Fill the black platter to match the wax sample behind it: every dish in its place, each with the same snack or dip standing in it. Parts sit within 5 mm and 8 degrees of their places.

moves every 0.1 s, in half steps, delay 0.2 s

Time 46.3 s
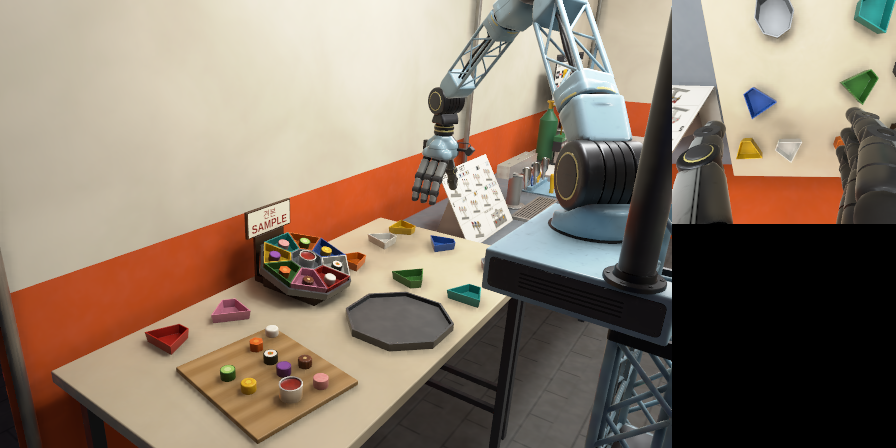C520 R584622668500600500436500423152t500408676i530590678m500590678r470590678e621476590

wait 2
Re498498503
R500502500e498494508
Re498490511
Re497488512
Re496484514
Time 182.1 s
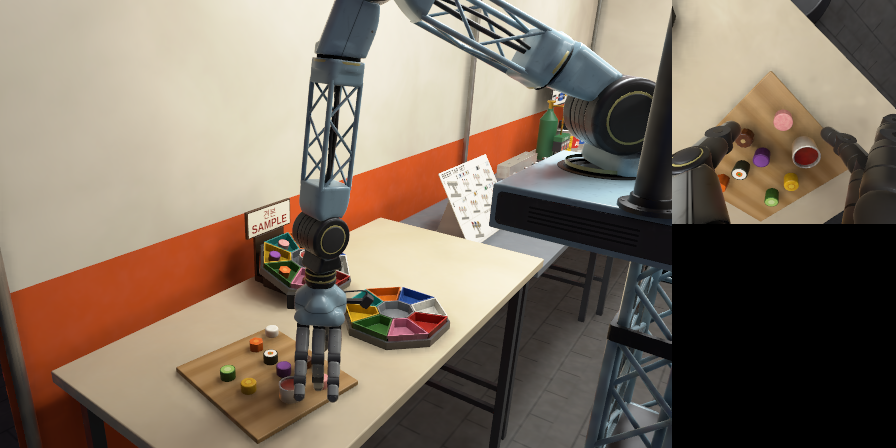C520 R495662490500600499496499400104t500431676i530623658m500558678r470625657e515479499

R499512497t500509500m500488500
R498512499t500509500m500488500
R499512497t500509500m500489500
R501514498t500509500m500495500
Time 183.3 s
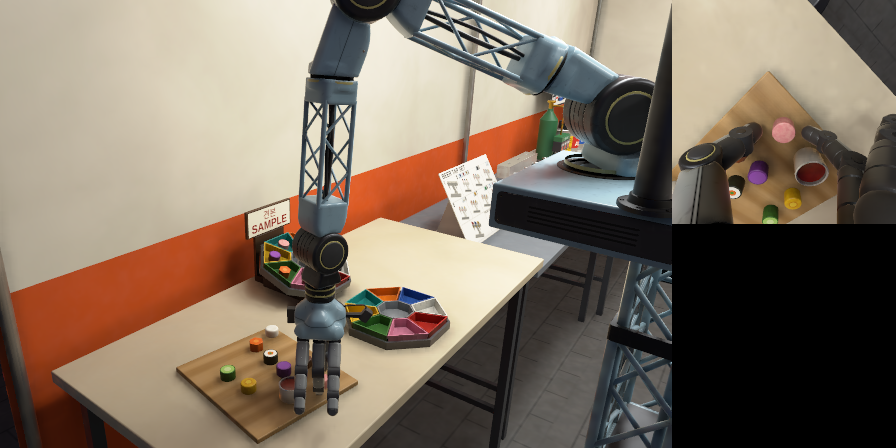C520 R495669490501600497496497400052t500458676i530623659m500534678r470625657e512486501

Rt500507498i500500499m500490498r500497503
Rt500502500i500503497m500501501r500501499
Rt500501500i500503497m500504501
R500500500t500500501i500503497
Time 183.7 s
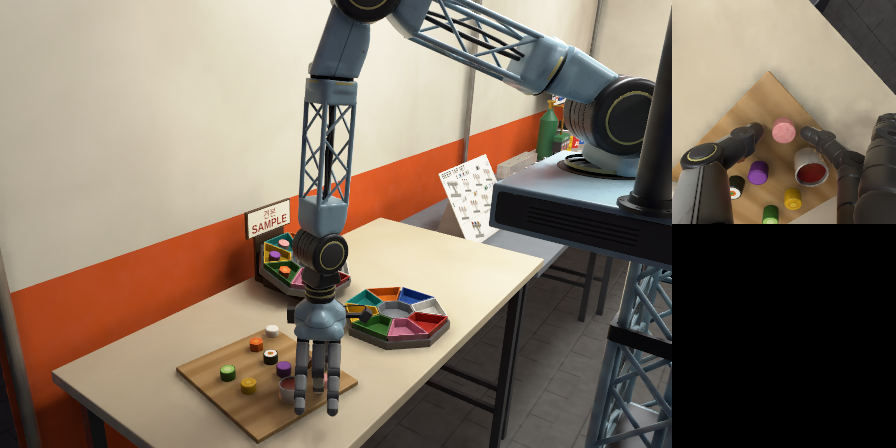C520 R495669490501600497496497400045t500462675i530620661m500530677r470623658e512486501

Ri500503497
Ri500506495
Rt500503500m500496500
Rt500505500i500507494m500495500
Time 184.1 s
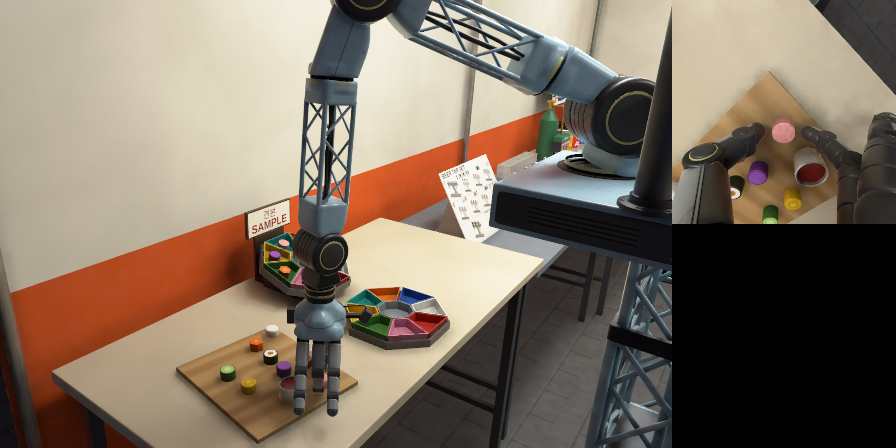C520 R495669490501600497496497400047t500463676i530617663m500534678r470625657e512486501

Rt500505500
Rt500505500m500495500
Rt500505500m500495500
Rt500505500
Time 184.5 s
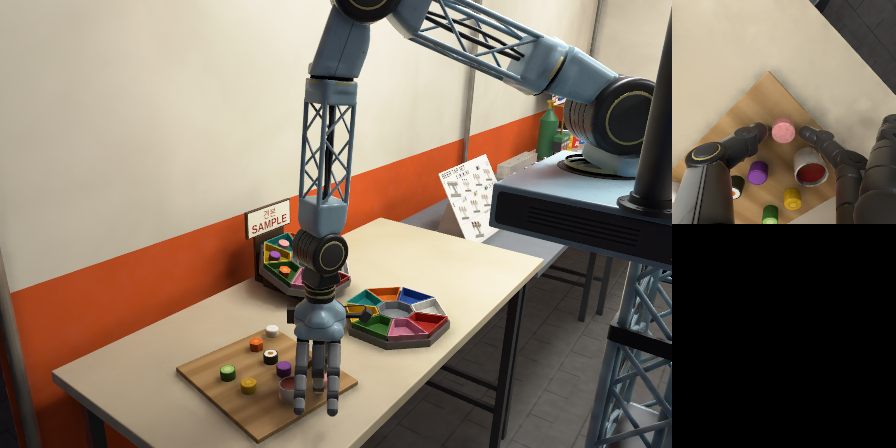C520 R495669490501600497496497400039t500467676i530624657m500530678r470625657e512486501

Rt500505500m500495500
Rt500505500m500495500
Rt500501500m500499500
Rt500502499i500499501m500496498r500498501
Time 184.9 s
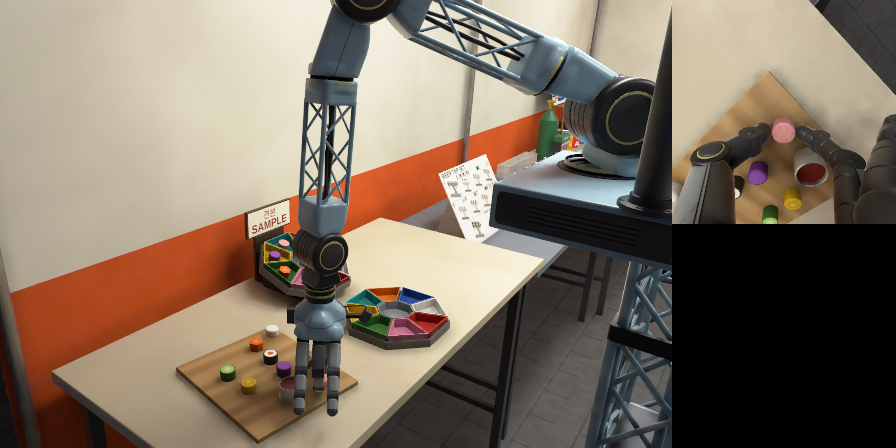C520 R494669490501600497496497400028t500473676i530625657m500525678r470625657e512486501

Rt500505498i500496504m500491497r500495504
Rt500508497i500491507m500488496r500493506
Ri500491507m500489497r500492506
Ri500492506r500492506
Rt500507498i500492506r500492506
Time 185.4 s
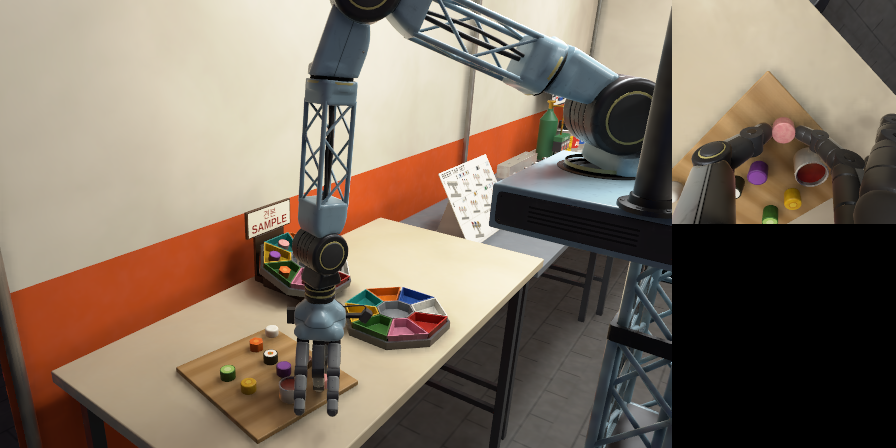C520 R495669490501600497496497400027t500473675i530618662m500523678r470620661e512486501

Ri500492505r500492505
Ri500492505r500492505
R500496500i500492505r500492505
R500488500i500492505r500492505
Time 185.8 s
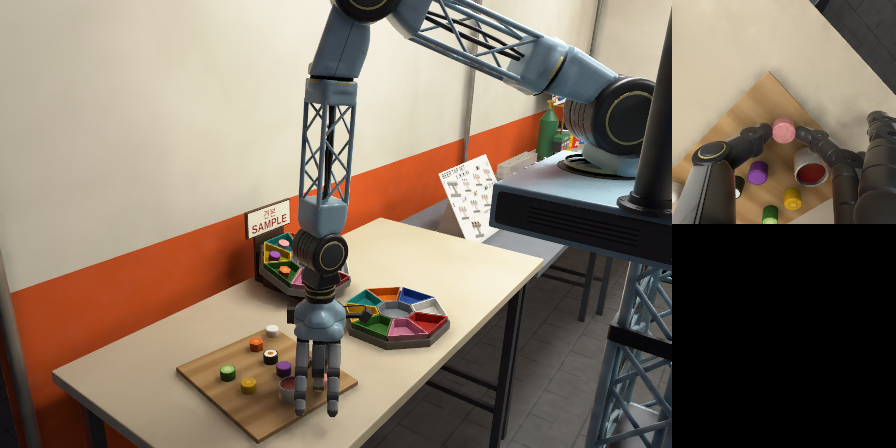C520 R495669490501600497496497400027t500474675i530609669m500524678r470609668e512486501

R501474503i500492504r500492505
R502462504i500495502r500493504
R508458519
R514464539i500496501
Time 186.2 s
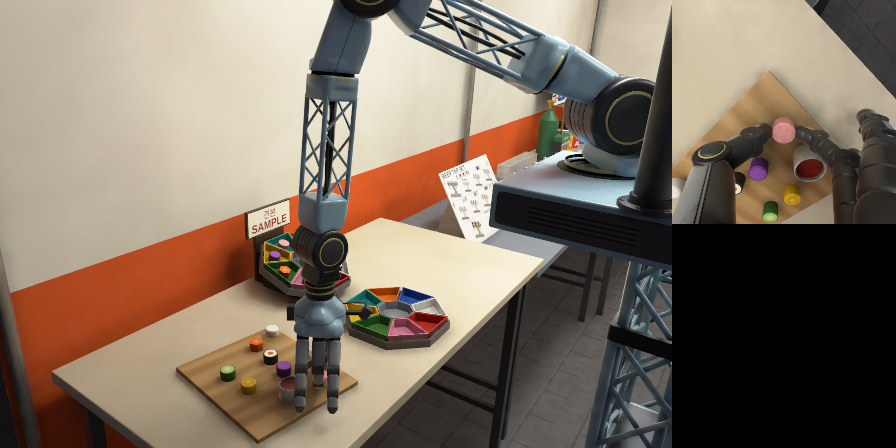C520 R494665490500600497496497400027t500474675i530599675m500524678r470600674e514481502

R521478559
R521490571
R523496574
R523496574
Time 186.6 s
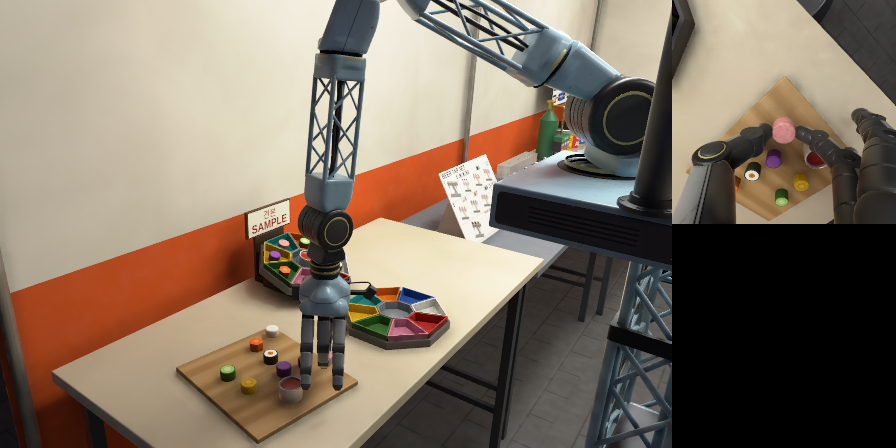C520 R498659500500600497496497400027t500474675i530595676m500524678r470597676e517476512

R525496575
R527498575
R527498575
R529496576
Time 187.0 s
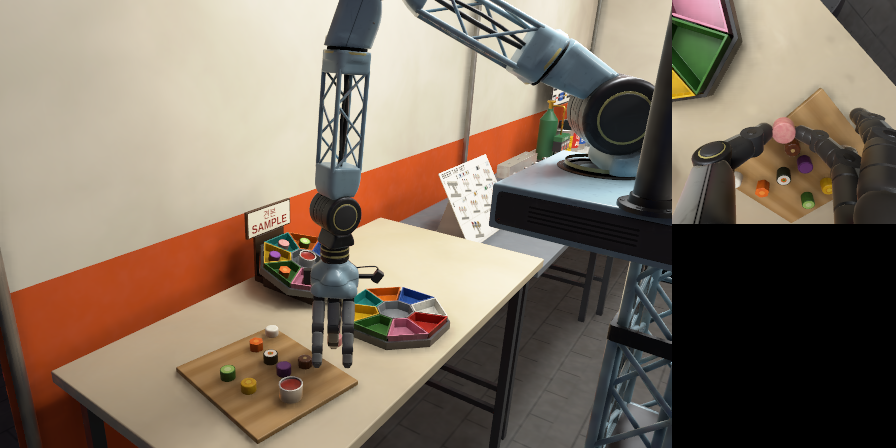C520 R503658516501600497496497400027t500474675i530594676m500524678r470597676e520474525

R529496576
R525498575
R522500576
R522498576
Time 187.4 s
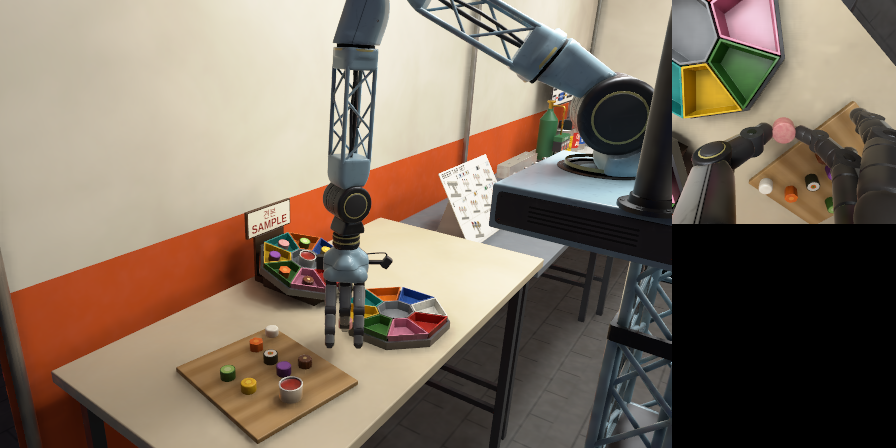C520 R509657533501600497496497400027t500474675i530594676m500524678r470597676e524474539

R523494574
R521494573
R520494575
R520496575
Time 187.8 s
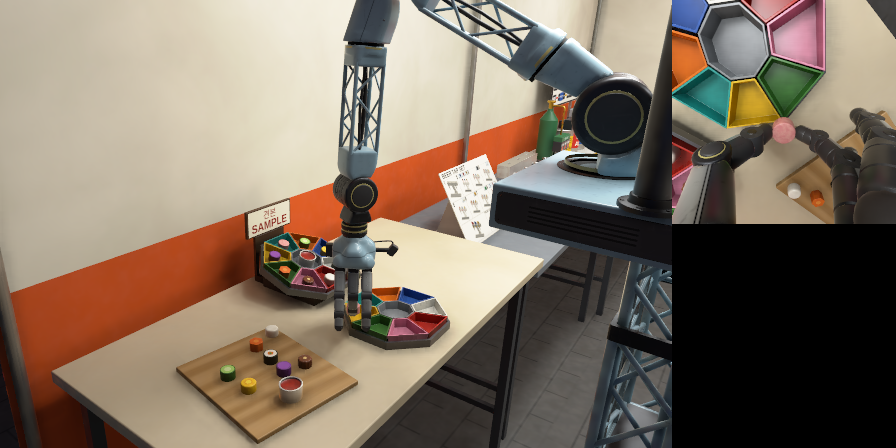C520 R514657549501600497496497400027t500474675i530594676m500524678r470597676e531473554

R521498573
R524498573
R522504564
R516516547
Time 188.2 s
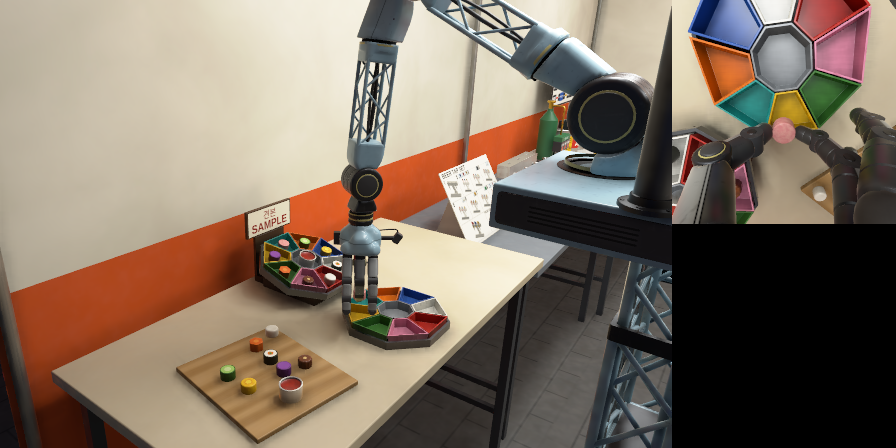C520 R518656566501600497496497400027t500474675i530594676m500524678r470597676e541473570

R511522528
R506516513
R503508507
hold
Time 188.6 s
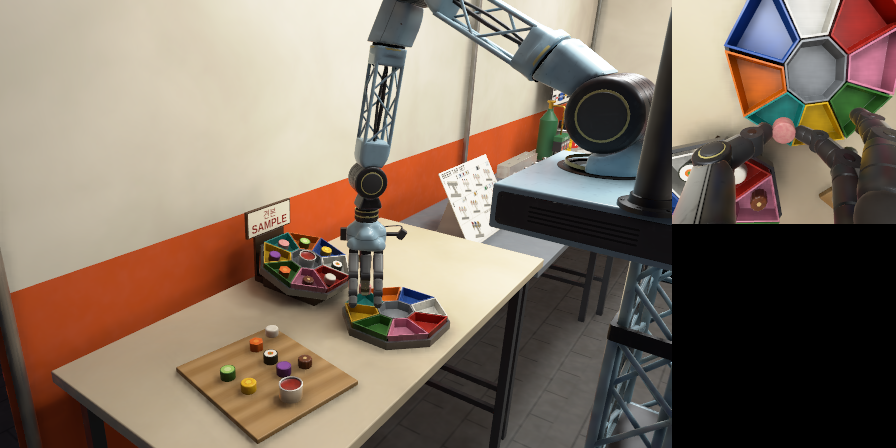C520 R522659575501600497496497400027t500474675i530594676m500524678r470597676e544477576

hold
hold
R501502498
R501504498
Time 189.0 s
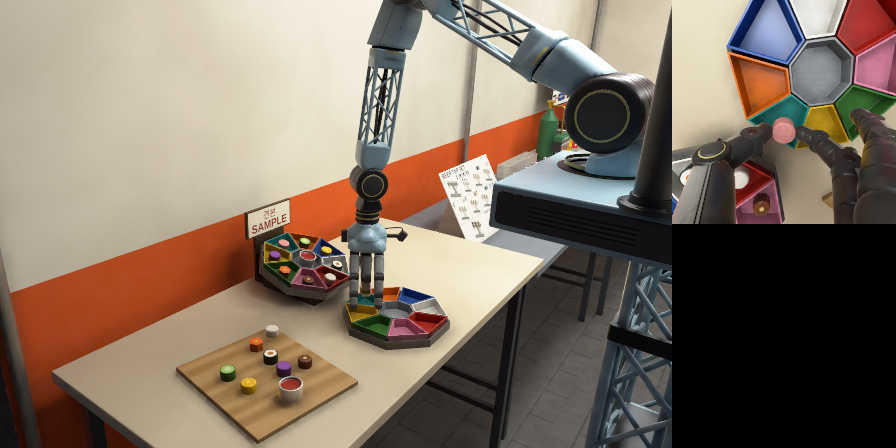C520 R522660575501600497496497400027t500474675i530594676m500524678r470597676e543477576

R500506500
R502510501
R503512499499500502500
R503512499
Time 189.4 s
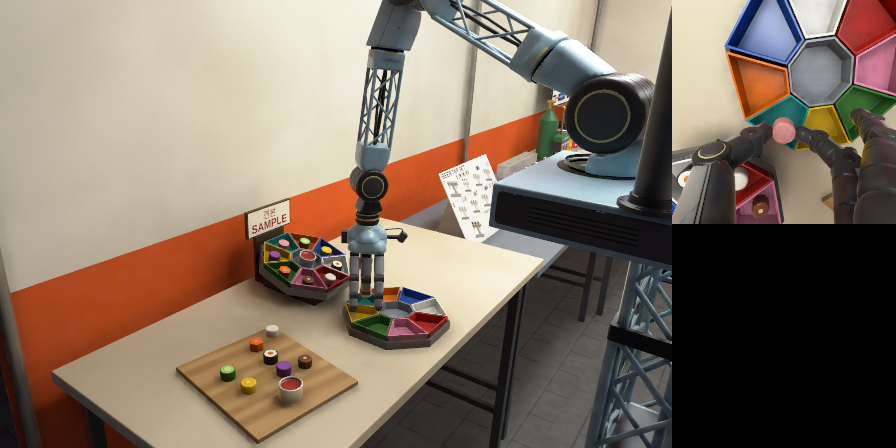C520 R522661575501600497496497400027t500474675i530594676m500524678r470597676e542478576

R502512501
R502512501
R503508499
R501504498
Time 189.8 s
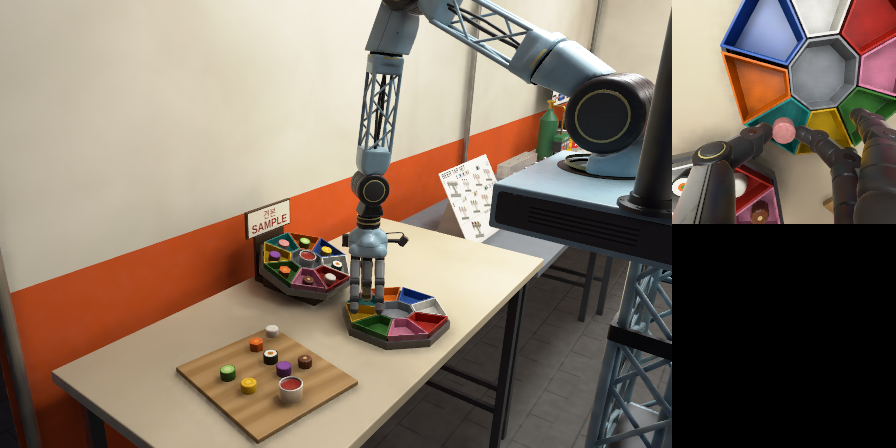C520 R522664575500600497496497400027t500474675i530594676m500524678r470597676e541481576

hold
hold
hold
Rt500503499m500494498
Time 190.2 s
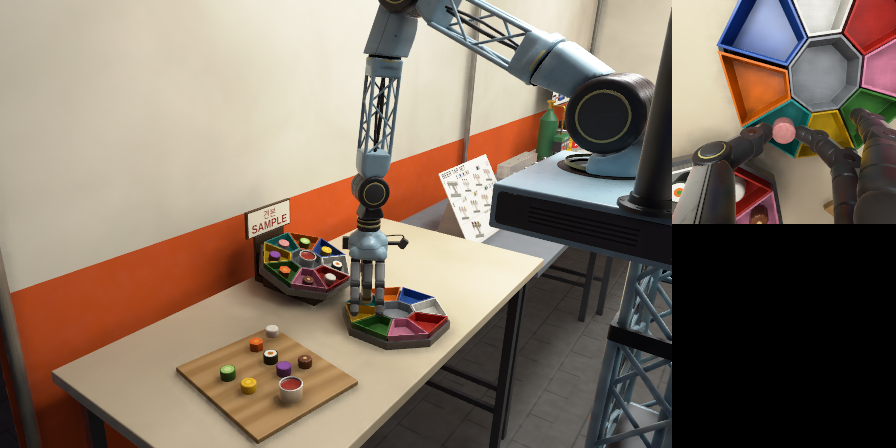C520 R523665575500600497496497400027t500473675i530594676m500524678r470597676e540481576

Rt500499500m500499500
Rm500501500
hold
Rt500499500m500501500
Ri500502499m500502500r500502499
Rt500496500m500504500
hold
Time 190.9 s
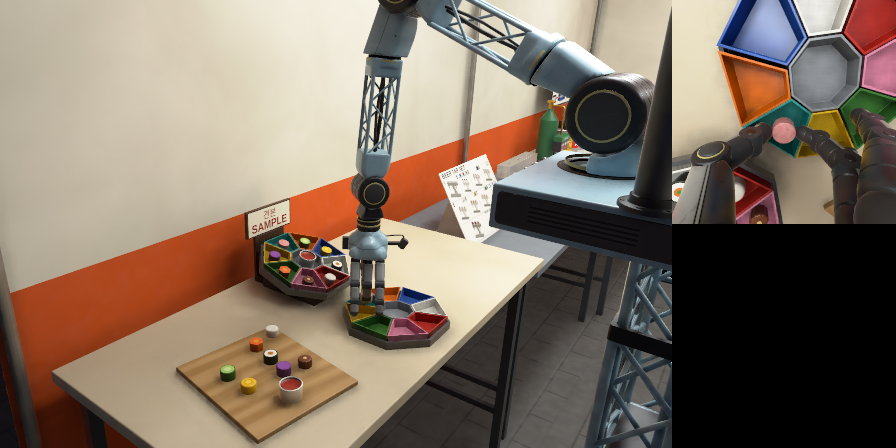C520 R523665575500600497496497400030t500472675i530594676m500526678r470597676e540481576

Ri500512494r500512493
Rt500499500i500512494m500502500r500512493
Ri500511494m500502500
hold
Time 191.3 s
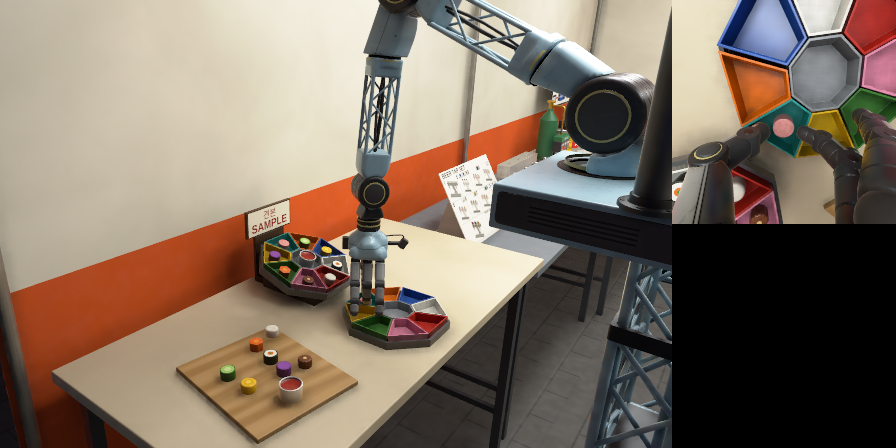C520 R523665575500600497496497400036t500468676i530601673m500528678r470604672e540481576

Rm500503500
hold
hold
hold
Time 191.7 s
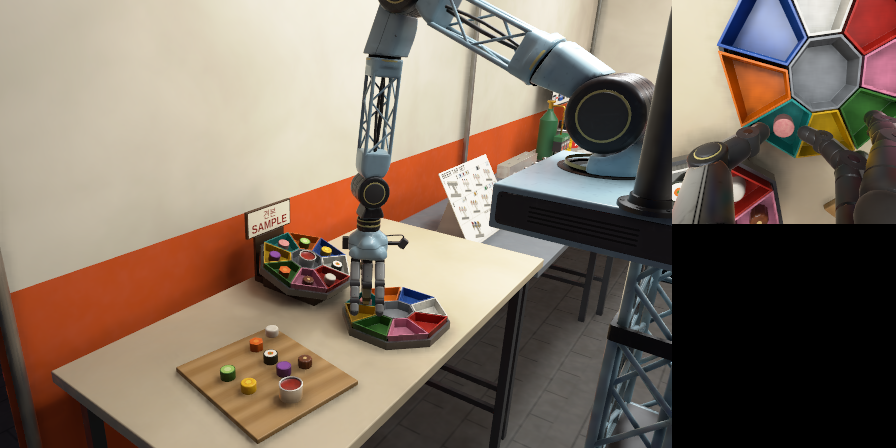C520 R523665575500600497496497400038t500468676i530609668m500530677r470610668e540481576

hold
R502492501m500501501
R501484498t500497500i500505497m500504501r500504497
R499474495500498500500t500495500i500509494m500505500r500509493
R492470486500496500500i500510493m500503500r500511492
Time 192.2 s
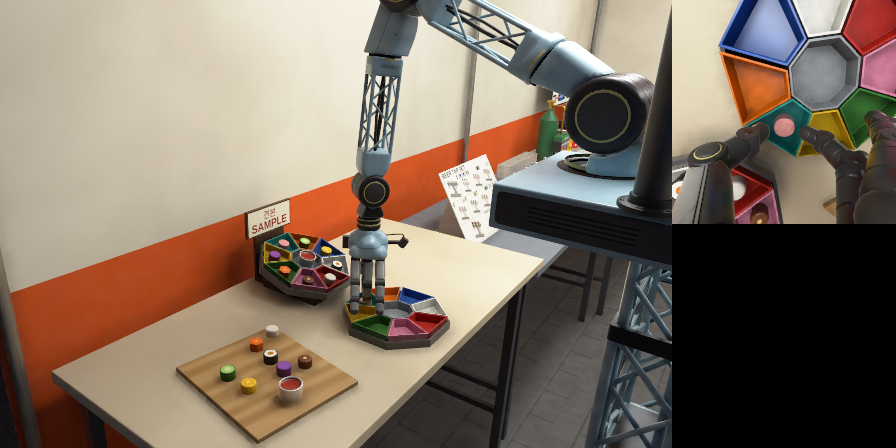C520 R523663575500600497496497400040t500468676i530609668m500531678r470611668e541480576

R482472468500490500500i500509493r500509493
R474480450500486500500i500508494r500506495
R467488438500482500500
R461494432500480500500r500504496
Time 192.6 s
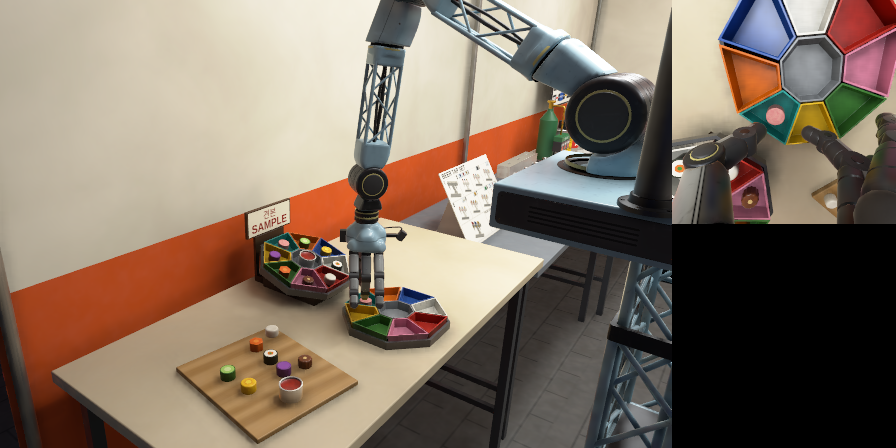C520 R519658568500600497503497400047t500464676i530621660m500534678r470621660e541475571

R461496432500480500500i500501499
R465498434500480500500
R465498434500480500500r500505496
R465498434500480500500r500503497
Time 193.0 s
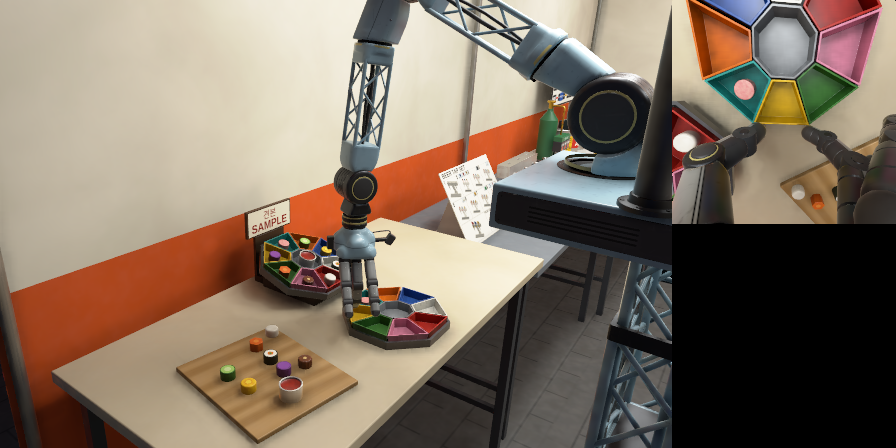C520 R512657555500600497516497401048t500464676i530624657m500534678r470621660e535474562

R465496434500480500500r500503497e476500455
R465494434500480500500r500501499
R464494436500480500500
R465496437500482500500
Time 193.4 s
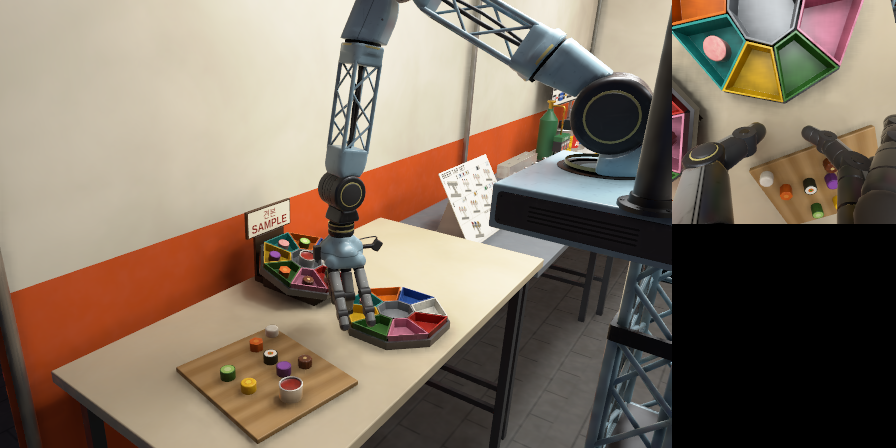C520 R504656541501600497531497405048t500464676i530625657m500534678r470624657e529474552

R466500436500482500500
R466502436500480500500
R464500436500480500500
R463498438499480502500
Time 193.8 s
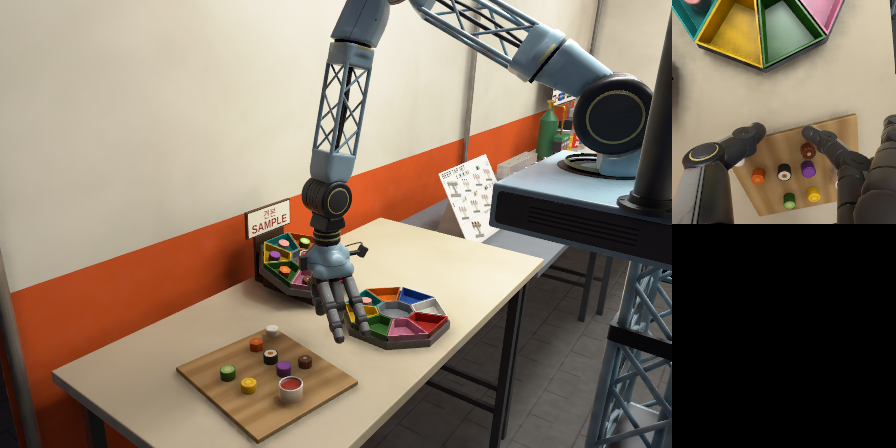C520 R496656525502600498546497412048t500464676i530625657m500534678r470625657e524476542

R465498437499480502500e484510472
R468502441500482500500
R476522455500488500500
R483540474500492500500
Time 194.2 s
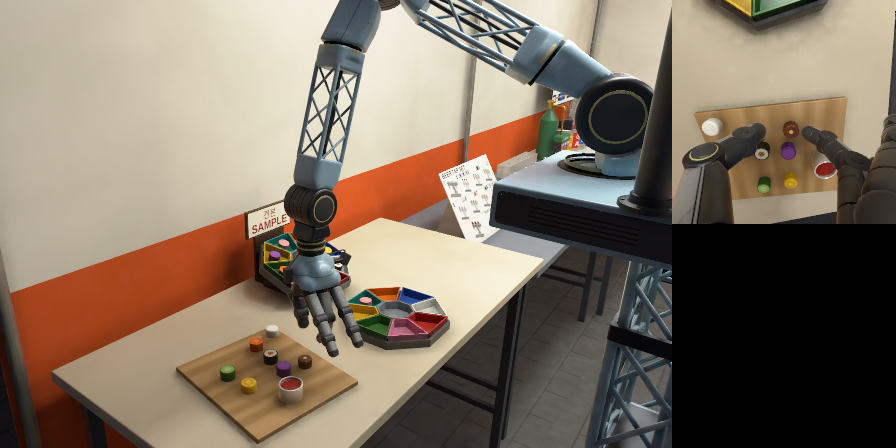C520 R488656511502600498559497419048t500464676i530625657m500534678r470625657e520478537

R496552488
R501552498
R502540501499500502500
R500524500
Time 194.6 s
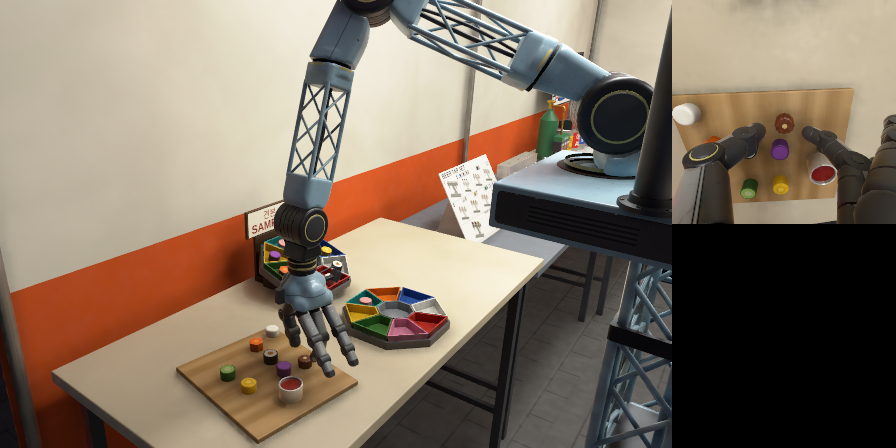C520 R486664508502600498562497422048t500464676i530625657m500534678r470625657e516485533

R499510502
R500504500
hold
hold
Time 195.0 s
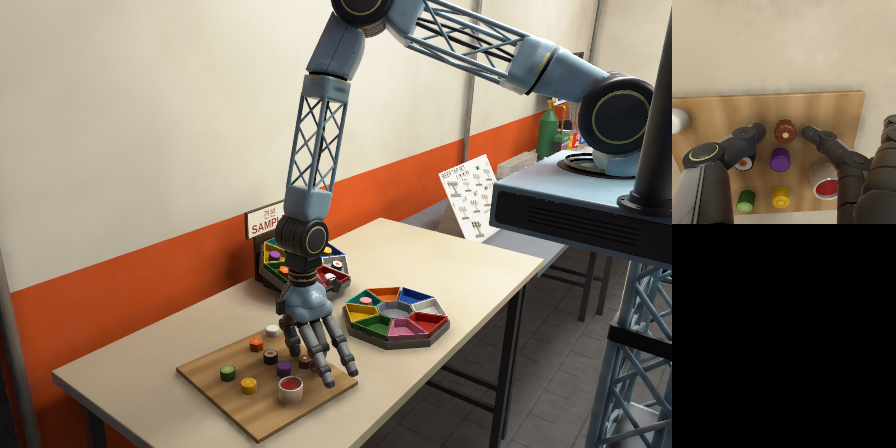C520 R486669508502600498562497422048t500464676i530625657m500534678r470625657e513490531

hold
R499500497
R500500496
R501500494
hold
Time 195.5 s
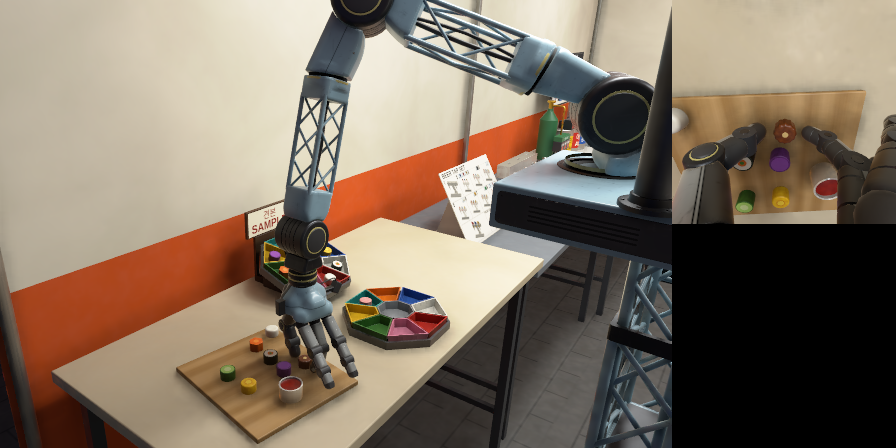C520 R486669507502600498562497422048t500464676i530625657m500534678r470625657e513490531

R501498498
hold
R501500498
hold
Rt500501500m500498500
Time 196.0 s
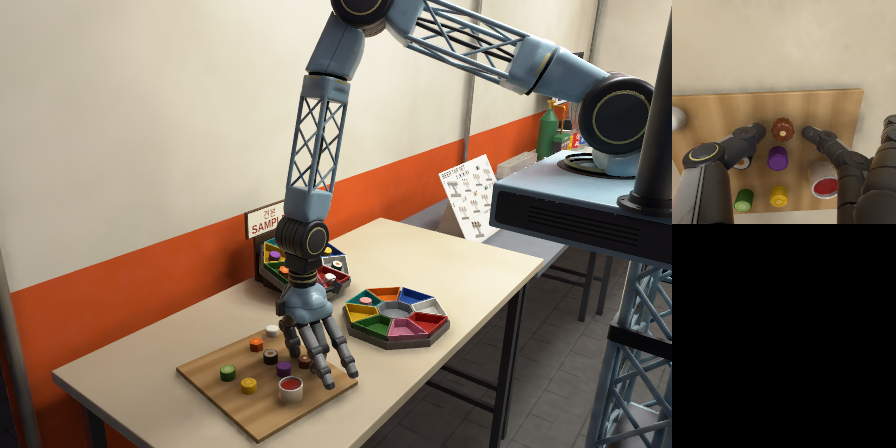C520 R486669507502600498562497422048t500464676i530625657m500534678r470625657e513490530

Rt500505500m500495500
Rt500508500m500491500
Rt500511500m500489500
Rt500501500m500497499r500499501
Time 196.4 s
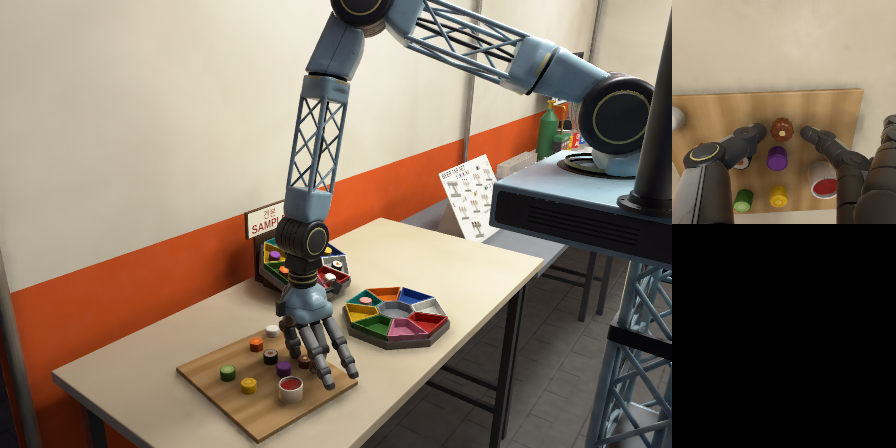C520 R486669506502600498562497422040t500467676i530625657m500530678r470625657e513490530

Rt500505499i500496503m500493498r500496504
Rt500501500i500500501m500498500r500499500
Rt500504499i500498502m500494499r500498501
Rt500505499i500493505m500492498r500494505
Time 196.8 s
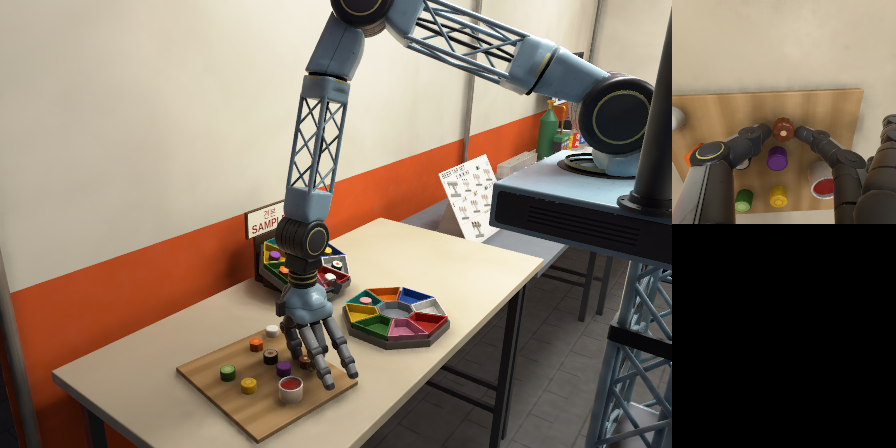C520 R486669506502600498562497422029t500472675i530622659m500524677r470622659e513490530

Rr500492506
Rt500506499i500492506m500492498
Ri500492505r500492506
Ri500492505m500491498r500492505
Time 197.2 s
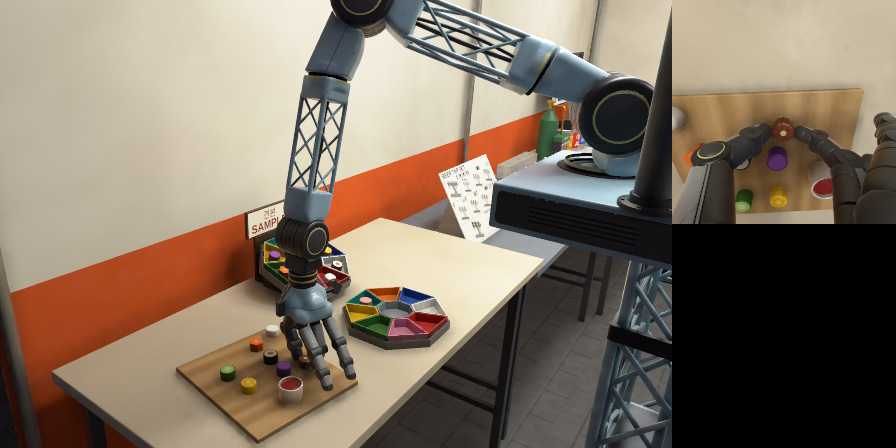C520 R486669506502600498562497422027t500472675i530615664m500523678r470615664e513490530

R500498500t500506498i500492505m500491497r500492505
R500492500i500493504m500490497r500492505
R501482503i500493504r500492505
R502466504i500493504r500492505
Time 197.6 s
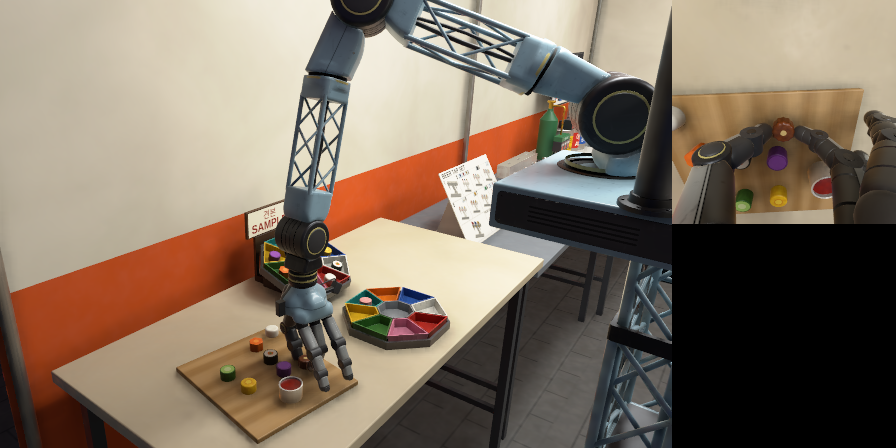C520 R486669506502600498562497422027t500473676i530606670m500523678r470607670e513490530

R507454504500502500500t500506498r500491504
R519458511500506500500i500495503m500489496
R536470522500510500500t500507498i500495503r500495502
R550482530498512499500i500495503
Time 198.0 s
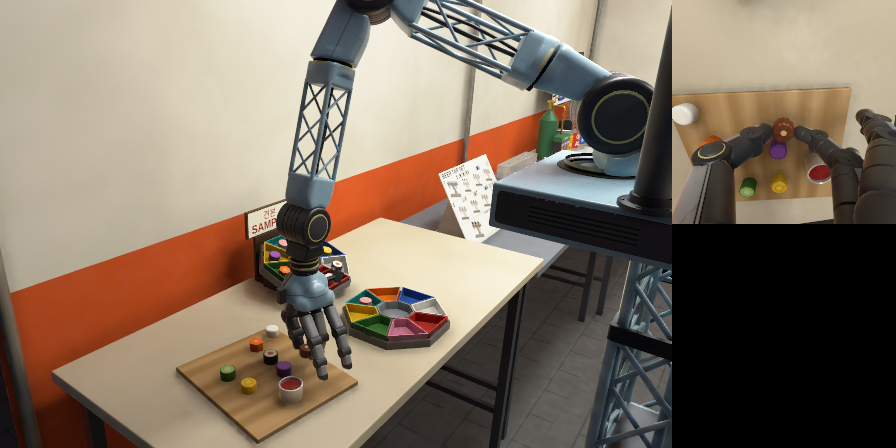C520 R487661507501600498561498421027t500473675i530600673m500523678r470598675e516484532

R559490533498516499500
R564496536500518500500
R566498535501516498500
R566496535501516498500
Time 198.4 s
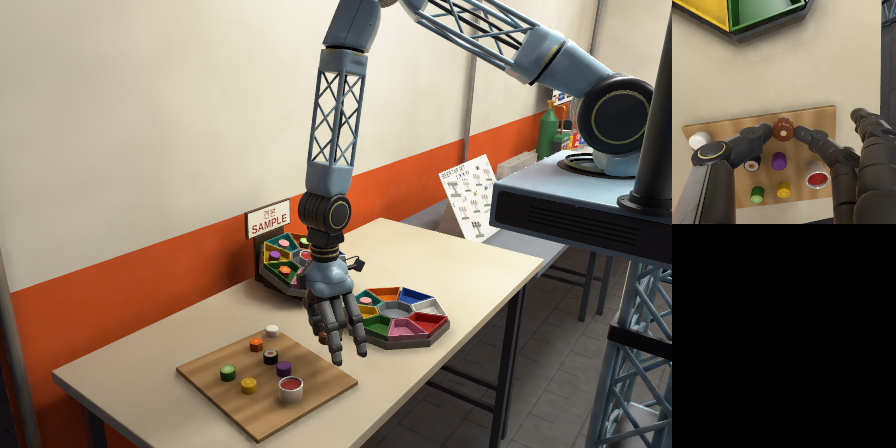C520 R500658515501600497551497414026t500473675i530595676m500523678r470594676e520475529

R565494539501516498500
R566492537501516498500
R567492536501518498500
R567494536500518500500
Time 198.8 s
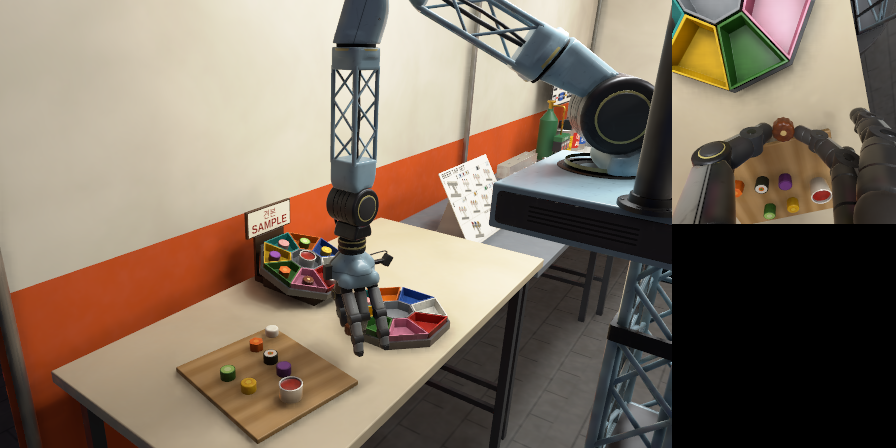C520 R515657523501600497540497408026t500473675i530595676m500523678r470594676e521472524

R567496536500516500500e498500485
R567498536501516498500
R566498537501518498500e498506503
R565498539501518498500
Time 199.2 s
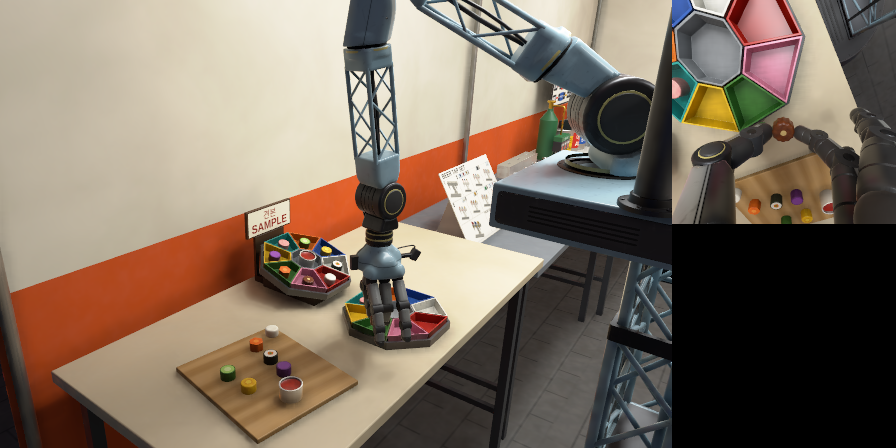C520 R529656531501600497527497404026t500473675i530595676m500523678r470594676e521472521

R561500539502516501500
R545510529502512501500
R529520517501508498500
R516520508e488526512
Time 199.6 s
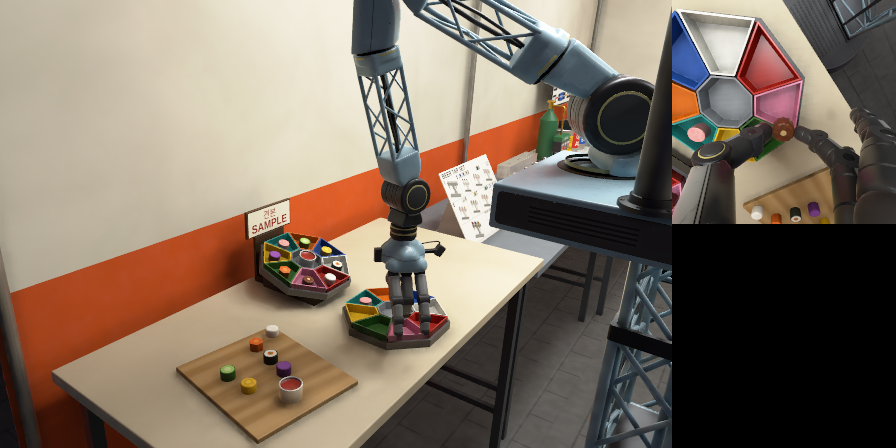C520 R542656538500600497515497401026t500473675i530595676m500523678r470594676e519475523

R508516502
R503508499
hold
hold
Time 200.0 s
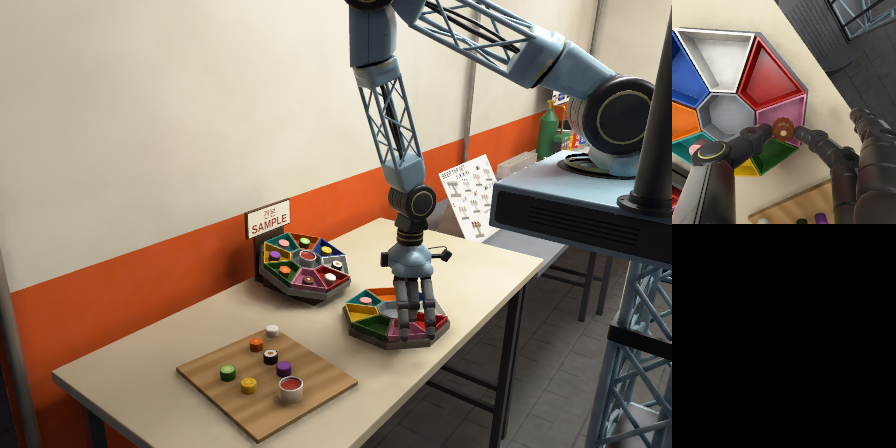C520 R544660539501600497514497401026t500473675i530595676m500523678r470594676e517479524

hold
R502502501499500502500
R500504500
R500508500
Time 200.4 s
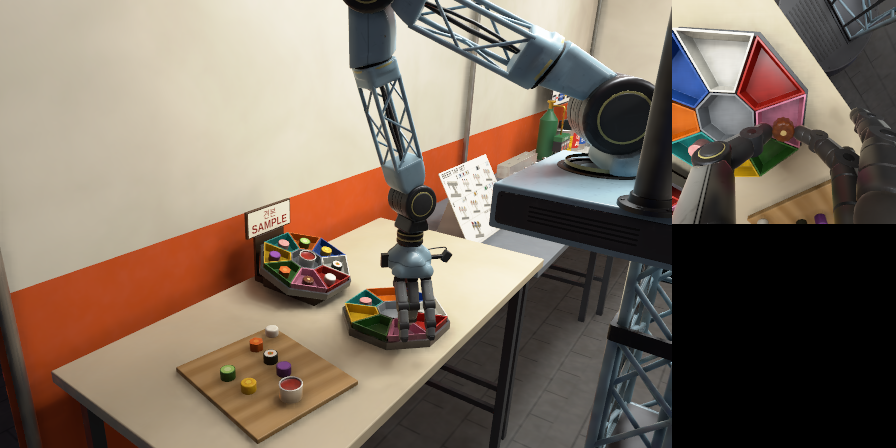C520 R544660539501600497514497401026t500473675i530595676m500523678r470594676e517479524

R498512499
R498514496
R498514496
R501514498
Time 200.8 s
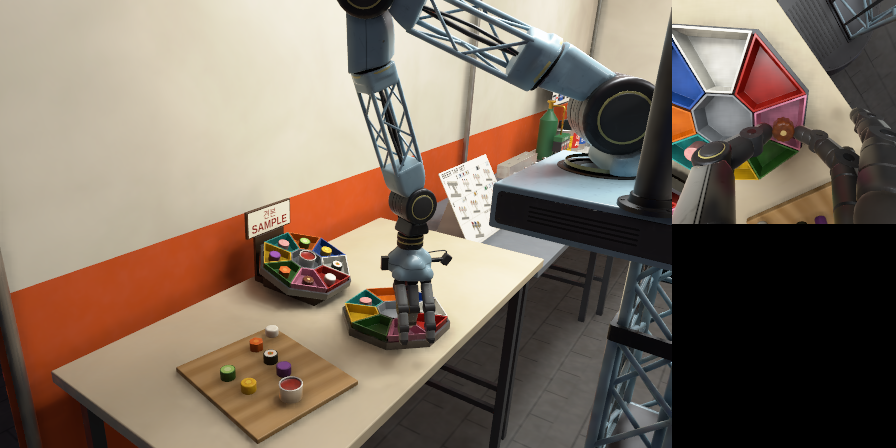C520 R544662539500600497514497401026t500473675i530595676m500523678r470594676e516482524

R503514499
R502510501
R500504500
hold
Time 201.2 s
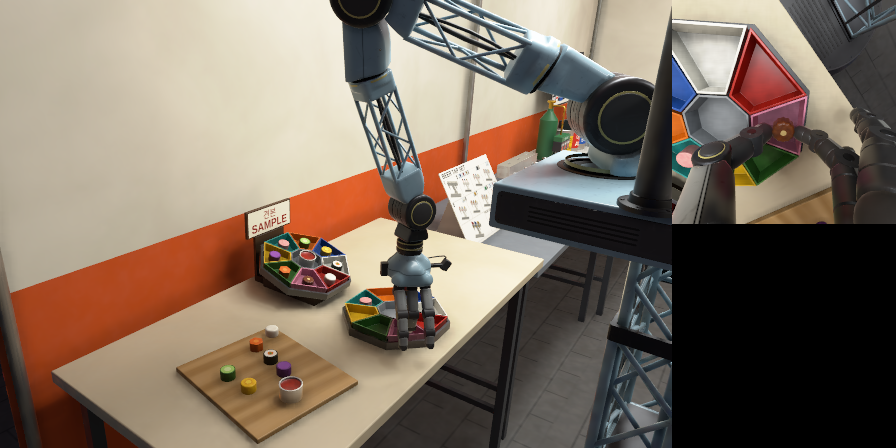C520 R544665539500600497514497401026t500473675i530595676m500523677r470594676e513486523

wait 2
Rt500504499m500494498
Rt500501500m500500501
Rt500499500m500501500
hold
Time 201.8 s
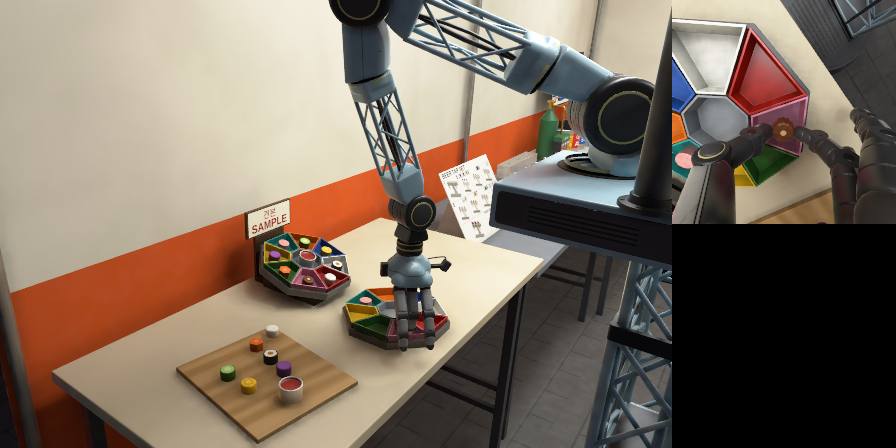C520 R544665539500600497514497401027t500472676i530595676m500523678r470594676e513486523

Rt500499500m500501500
Rt500499500m500501500
Rt500496500m500504500
Rm500505500
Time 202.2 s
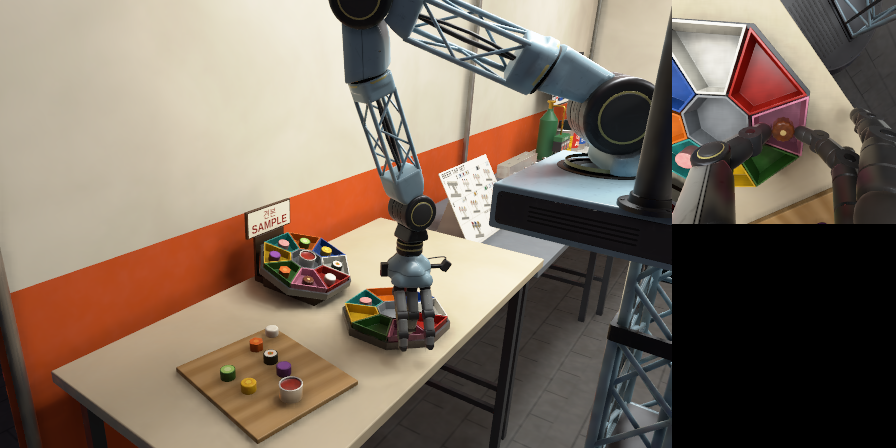C520 R544665539500600497514497401030t500471676i530595676m500524678r470594676e513486523

Rm500505500
Rt500500499m500505500
Rt500501500
Rm500504501
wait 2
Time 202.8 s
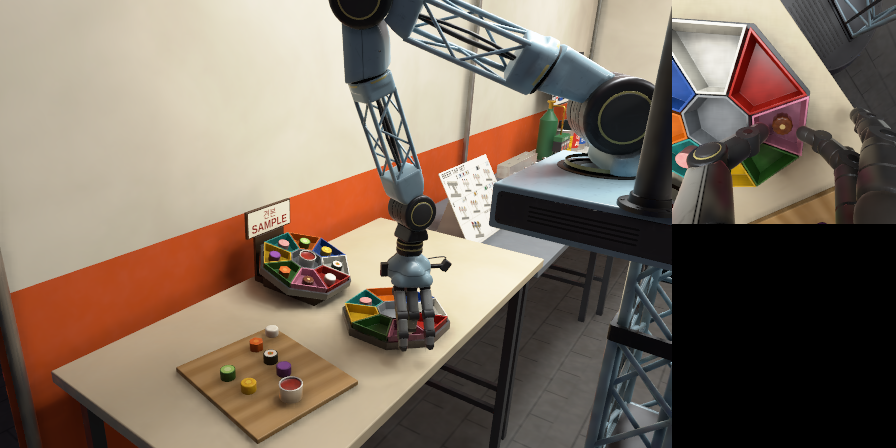C520 R544665539500600497514497401036t500468676i530595676m500527677r470594676e513486523

R502494501
R500484500
R495470497500502500500i500504498r500504498
R485460493500504500500t500498500i500516491m500502500r500515492
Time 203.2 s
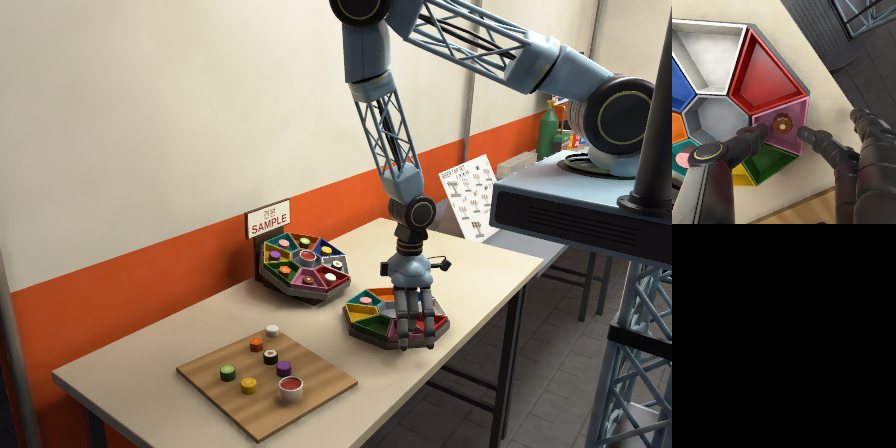C520 R544665539500600497514497401037t500469676i530595676m500529677r470594676e514485523

R468466488500508500500t500495500i500520489m500504500r500517491
R451478480500512500500i500520488r500521487
R436488471500514500500i500515489r500517488
R429494467500514500500r500512491
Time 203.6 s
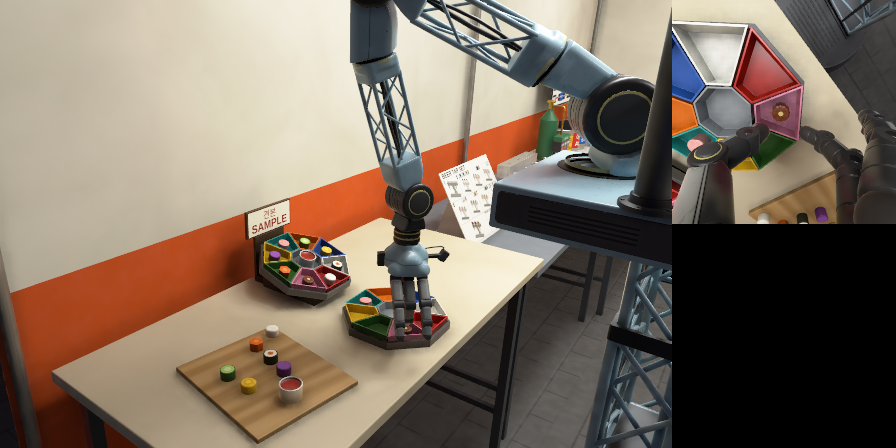C520 R539657537500600497509497400043t500466676i530611668m500532678r470609669e520474524

R429498467498516499500t500499500i500505496m500501500r500507494
R430500469498516499500i500505496
R428500473500516500500
R427498470500516500500i500503497r500501499
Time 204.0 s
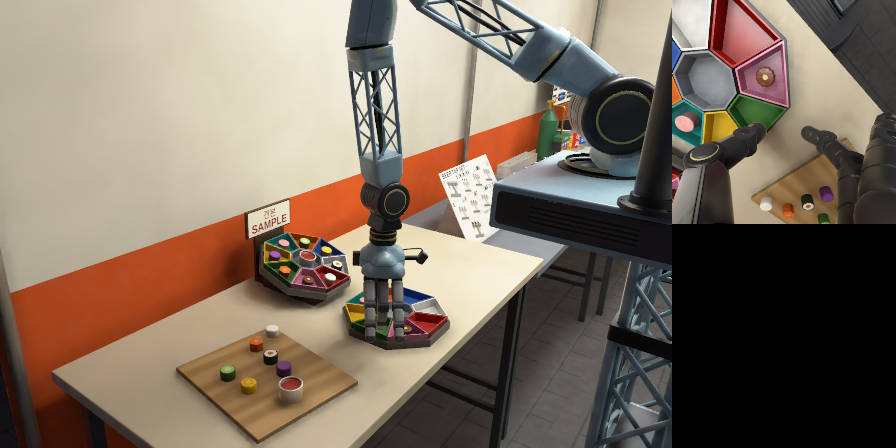C520 R524656530500600497498497400047t500464676i530621661m500534678r470623658e522471526

R426496467499516502500
R427496470499514502500
R428496468499514502500i500504497
R428498468500516500500
